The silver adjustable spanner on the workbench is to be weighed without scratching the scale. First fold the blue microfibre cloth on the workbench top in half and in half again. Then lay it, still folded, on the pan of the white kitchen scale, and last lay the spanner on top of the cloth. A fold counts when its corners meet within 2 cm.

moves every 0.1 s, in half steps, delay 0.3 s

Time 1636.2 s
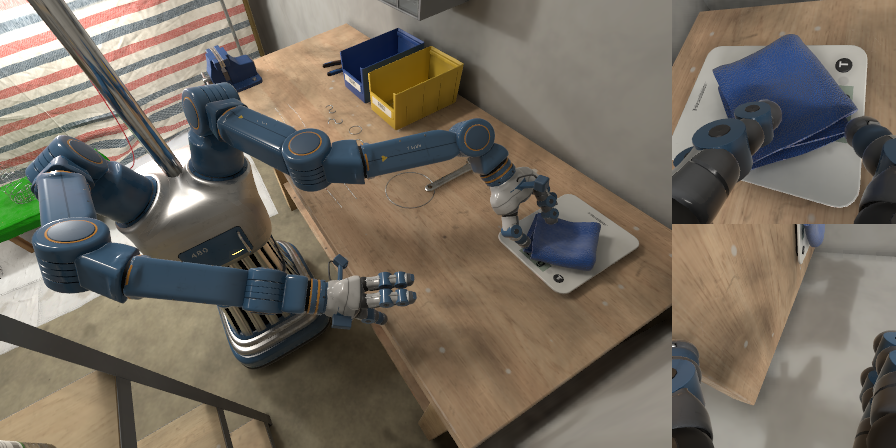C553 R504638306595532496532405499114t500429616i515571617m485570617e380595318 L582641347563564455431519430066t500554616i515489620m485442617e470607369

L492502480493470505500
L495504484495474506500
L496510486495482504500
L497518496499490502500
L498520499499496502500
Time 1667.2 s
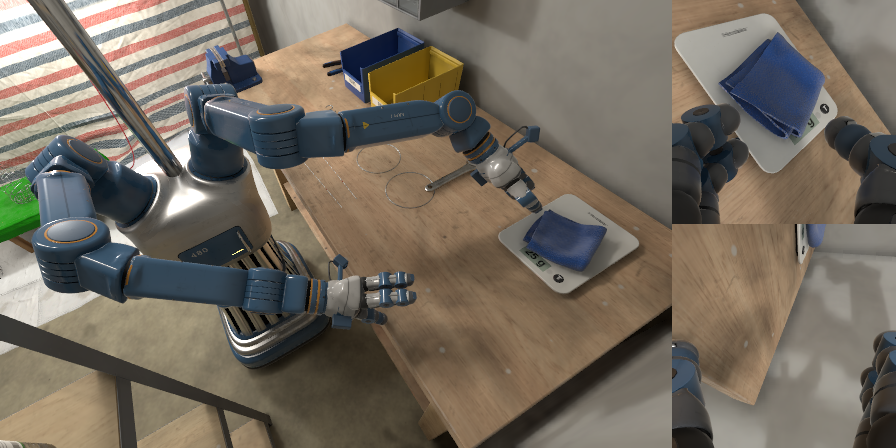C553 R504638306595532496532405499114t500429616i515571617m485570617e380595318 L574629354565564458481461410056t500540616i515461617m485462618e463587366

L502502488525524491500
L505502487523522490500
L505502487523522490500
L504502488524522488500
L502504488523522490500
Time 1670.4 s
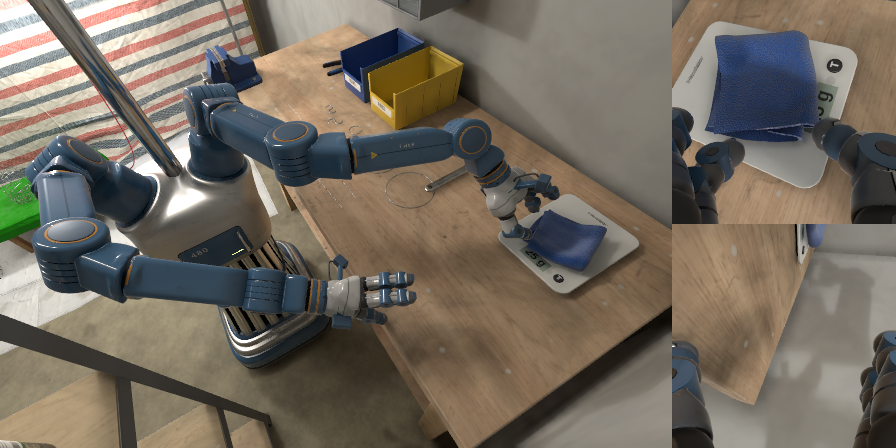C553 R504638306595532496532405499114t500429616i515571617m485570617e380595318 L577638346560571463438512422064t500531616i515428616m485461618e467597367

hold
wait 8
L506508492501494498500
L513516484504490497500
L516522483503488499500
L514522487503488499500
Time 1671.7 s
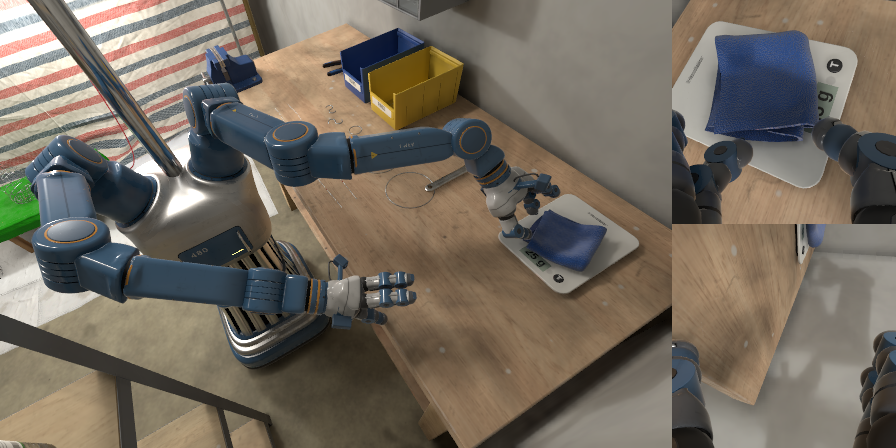C553 R504638306595532496532405499114t500429616i515571617m485570617e380595318 L577639346561570464440512421064t500531616i515424615m485465618e467598367

L508518493
L503514499
L499514502
L500512500
L500512500
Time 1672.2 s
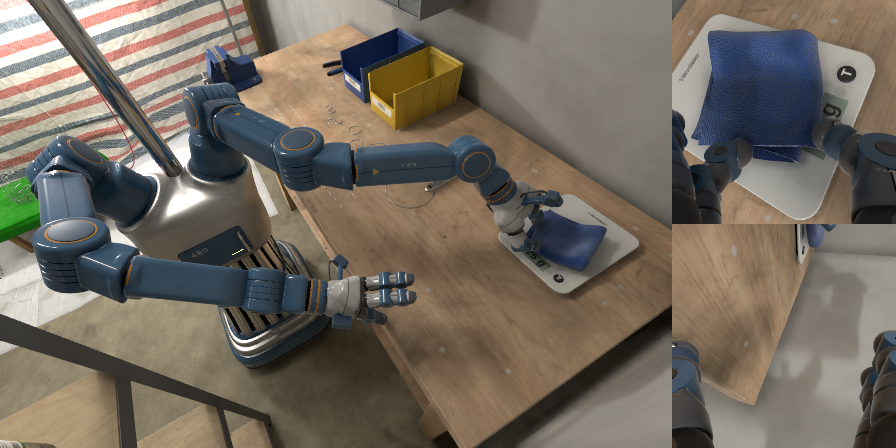C553 R504638306595532496532405499114t500429616i515571617m485570617e380595318 L580644343564571470446514417064t500531616i515424615m485465618e468603368

L500512500
L499512502
L497512501m499500500
L498508499
hold
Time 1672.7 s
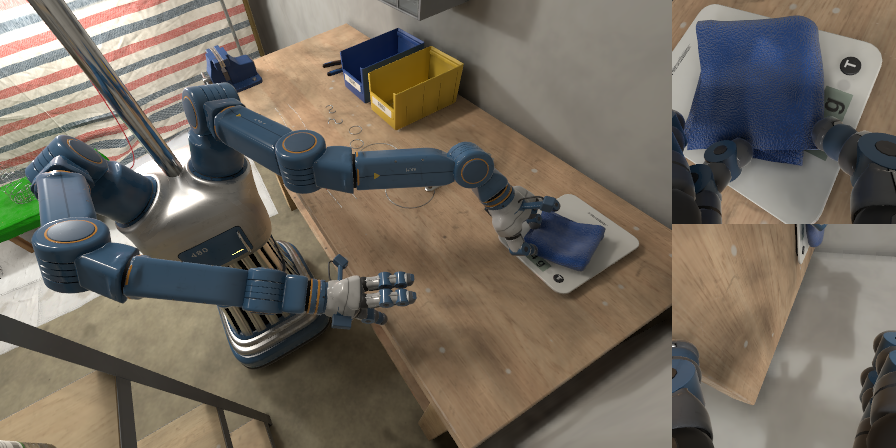C553 R504638306595532496532405499114t500429616i515571617m485570617e380595318 L580648343564570470446515417064t500531616i515424615m486466617e469605368

hold
Lt500493500
hold
hold
hold
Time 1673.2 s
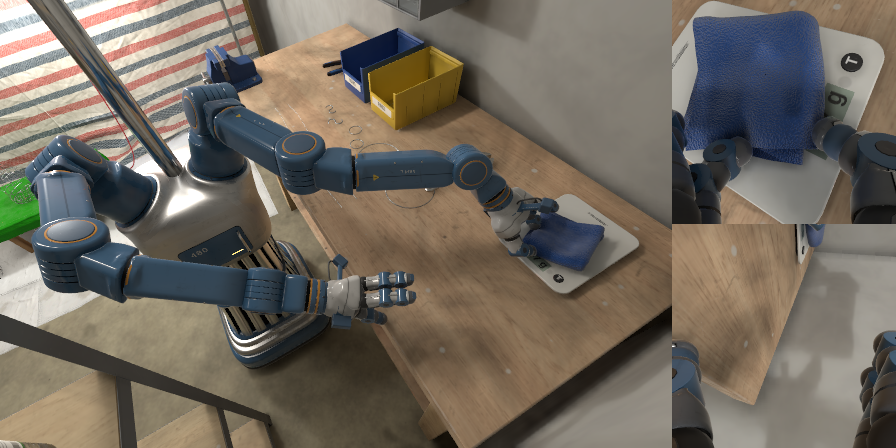C553 R504638306595532496532405499114t500429616i515571617m485570617e380595318 L580648343565570470446515417063t500530616i515424615m487465617e468605368

hold
hold
hold
hold
hold
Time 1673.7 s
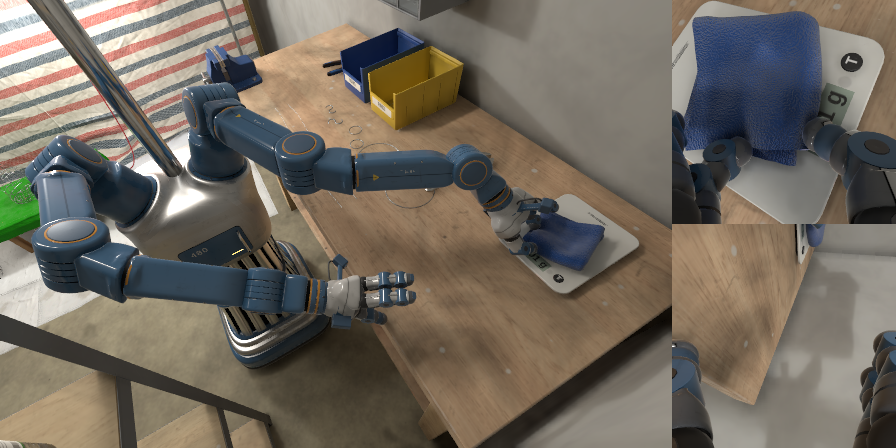C553 R504638306595532496532405499114t500429616i515571617m485570617e380595318 L580648343565570471446515417057t500524616i515424615m487465617e468605368

Lt500506500
hold
hold
hold
hold
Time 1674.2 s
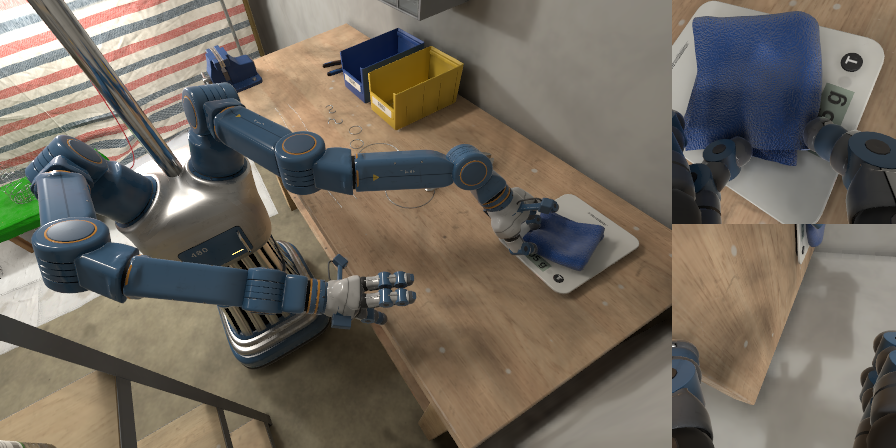C553 R504638306595532496532405499114t500429616i515571617m485570617e380595318 L580648343565570471446515417060t500528616i515424615m487465617e468605368

hold
hold
hold
hold
L500498500
L500492500
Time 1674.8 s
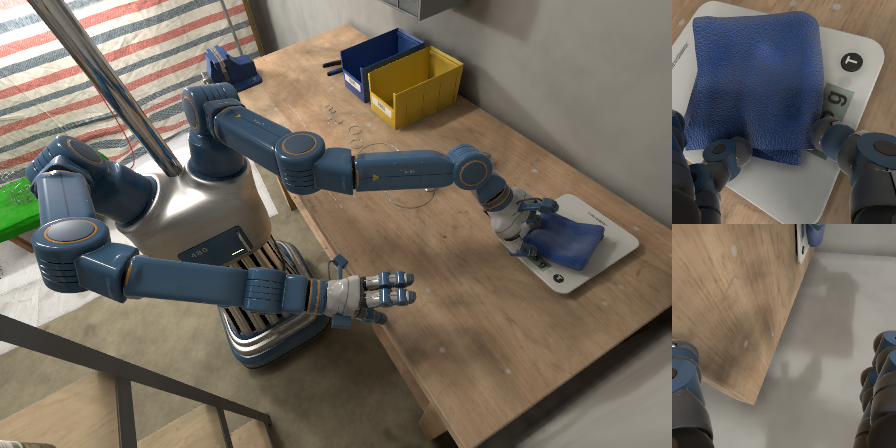C553 R504638306595532496532405499114t500429616i515571617m485570617e380595318 L580648343565570471446515417063t500530616i515424615m487465617e468605368

L499486502
L496480503
L495476506
L493472510
L491474509
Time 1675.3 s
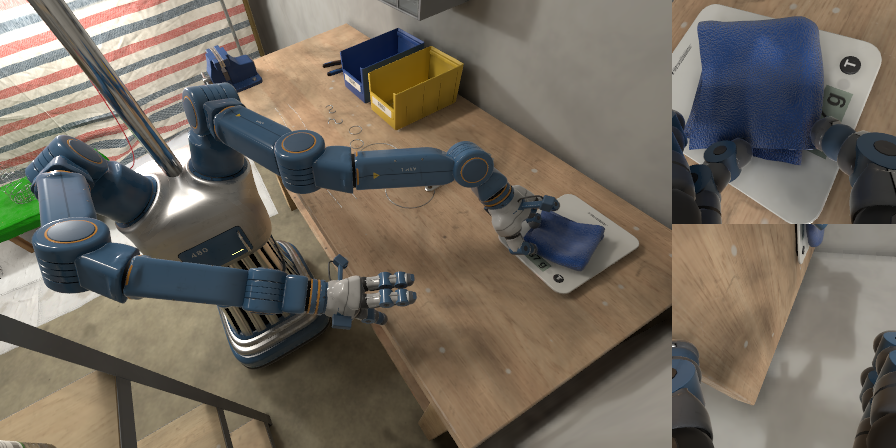C553 R504638306595532496532405499114t500429616i515571617m485570617e380595318 L580646343564571470446514417063t500530616i515424615m485465617e468603368

L492478507
L497486505
hold
hold
L499496502
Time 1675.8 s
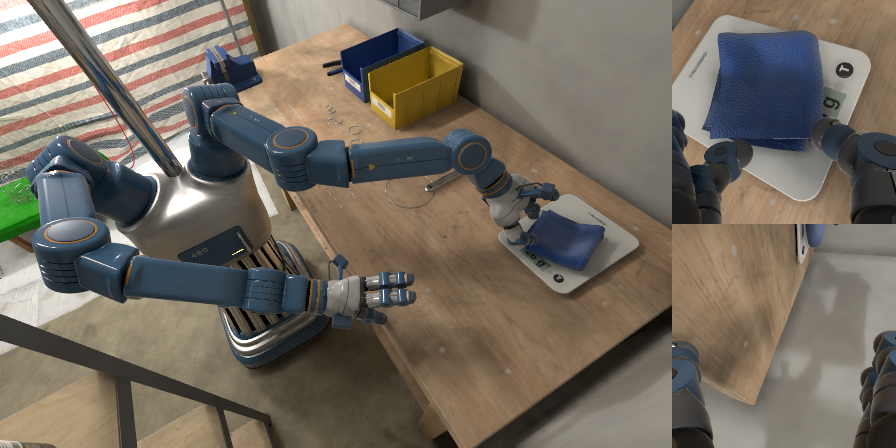C553 R504638306595532496532405499114t500429616i515571617m485570617e380595318 L578640345564570470446514417063t500530616i515424615m485465617e466600366

L497494501501500498500
hold
L499498502
hold
hold
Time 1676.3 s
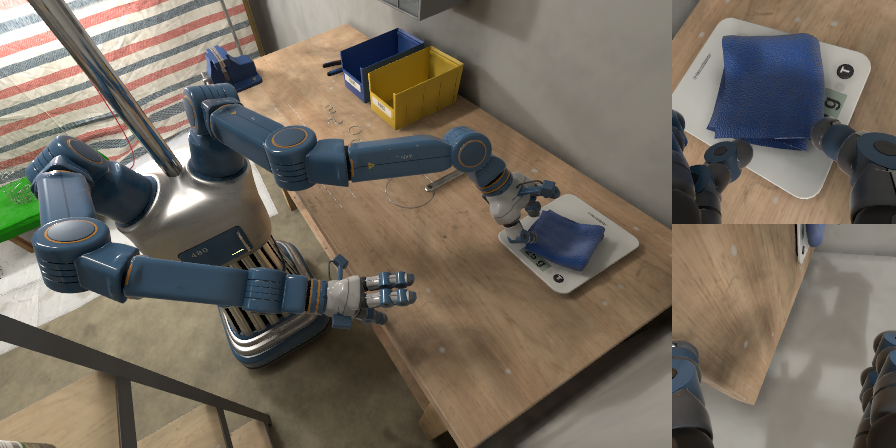C553 R504638306595532496532405499114t500429616i515571617m485570617e380595318 L578639345565570470446515417063t500530616i515424615m485465617e466599365

Lt500492500m500507500
Lm500505501
Lm500505501
Lm500505501
Lm500506501
Lm500507500
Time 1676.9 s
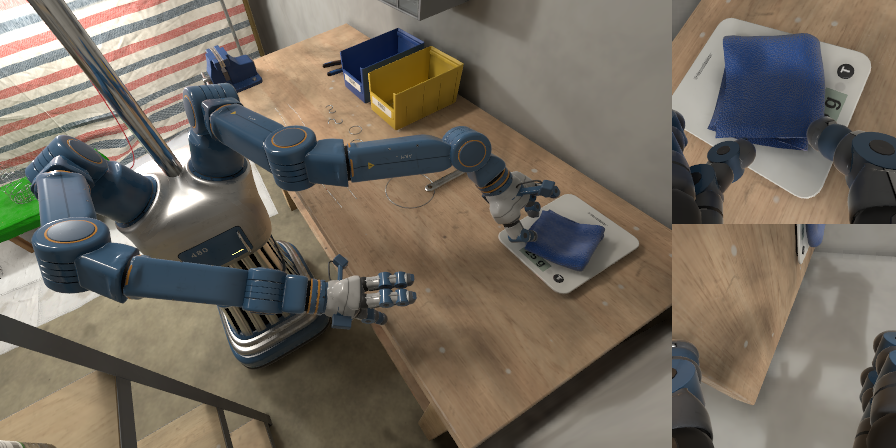C553 R504638306595532496532405499114t500429616i515571617m485570617e380595318 L578639345565570470446515417055t500525616i515424615m485469618e466599365

Lm500508499
hold
Lm500505499
hold
hold
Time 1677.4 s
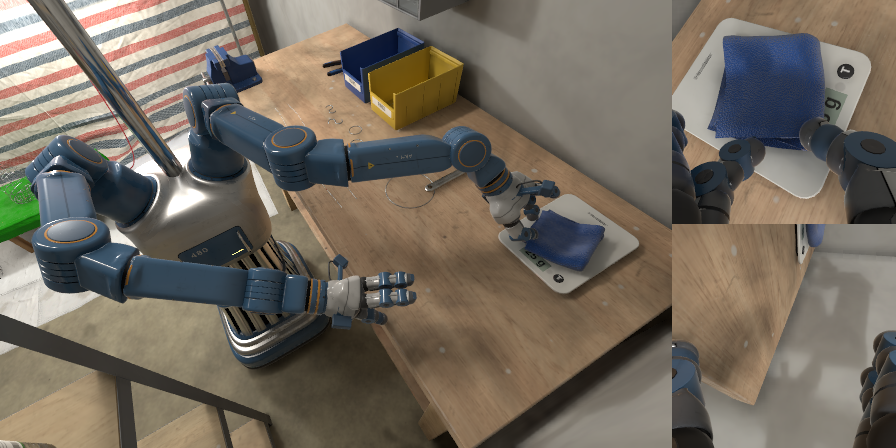C553 R504638306595532496532405499114t500429616i515571617m485570617e380595318 L578639345565570470446515417049t500522616i515424615m485477619e466599365

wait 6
Lm500506500
hold
hold
Lm500505500
Lm500503501
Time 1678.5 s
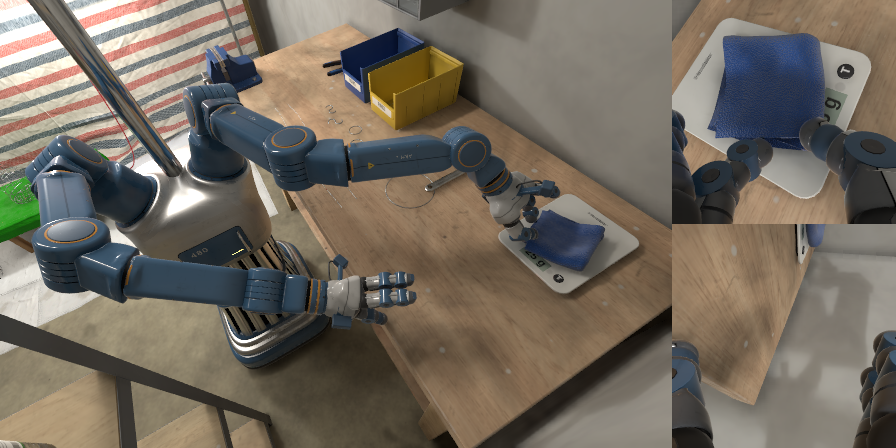C553 R504638306595532496532405499114t500429616i515571617m485570617e380595318 L578639345565570470446515417047t500522616i515424615m485482618e466599365

Lm500501501
hold
hold
hold
L498500495506496501500
